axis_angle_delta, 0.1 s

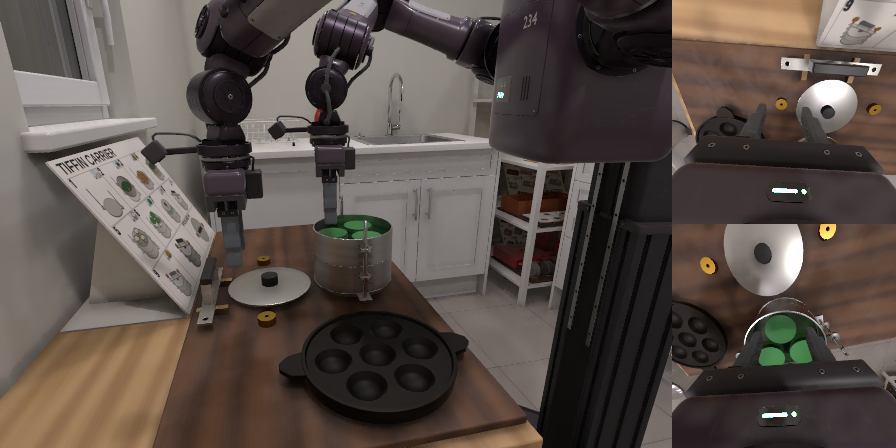R 443 0 928, 0 0 -100, 6 -100 0, 61. L 577 148 916, 0 0 -100, 18 -98 0, 50. Base. Camera 428 645 1115, 1 -95 -31, -100 0 -2

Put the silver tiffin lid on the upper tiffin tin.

right position: 1.8 -2.9 0.4; rotation: -0.09 0.14 0.99 0.3; gripper: 4.6
left position: -0.1 -0.7 0.8
base: 0.0 0.0 0.0
